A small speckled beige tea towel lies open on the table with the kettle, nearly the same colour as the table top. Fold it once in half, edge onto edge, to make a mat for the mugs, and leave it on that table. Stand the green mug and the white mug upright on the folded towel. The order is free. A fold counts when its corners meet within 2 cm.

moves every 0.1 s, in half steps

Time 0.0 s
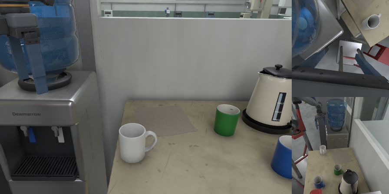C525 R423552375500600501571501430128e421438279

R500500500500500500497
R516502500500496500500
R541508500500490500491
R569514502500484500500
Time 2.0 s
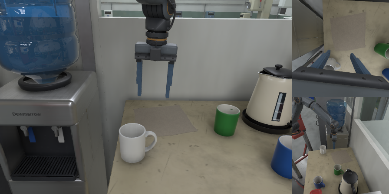C525 R507574412497600499600503494084e454455334

R577530568503480500496
R578530565503478500500
R579530567502478499497
R574528564502480499500
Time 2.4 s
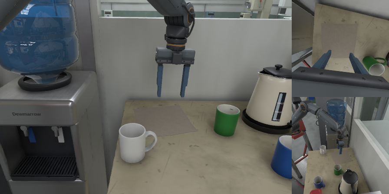C525 R523581427497600499599503510077e466470347

R567524556502484499500
R556520545502488499500
R537514532502490499500
R520506517
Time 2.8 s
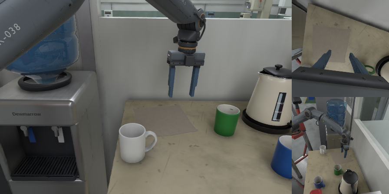C525 R533584435497600499598503519077e474484355

hold
R501500502500500500500
hold
hold
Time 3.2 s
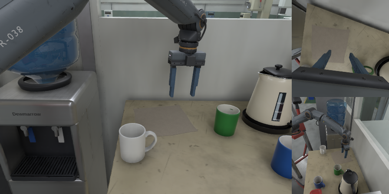C525 R534584436497600499598503519077e475486356

R499504498
R503524500
R506548501
R507568502
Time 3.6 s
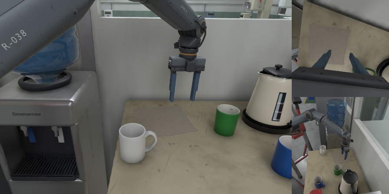C525 R535591436497600499598503519077e476488357

R507574502
R507570502
R506556501
R504540502
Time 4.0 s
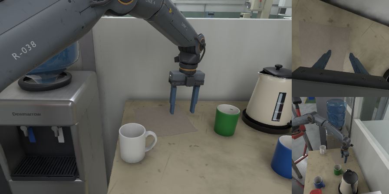C525 R536605436497600499598504519077e479495360

R503532500
R500526500
R500526500
R500516500
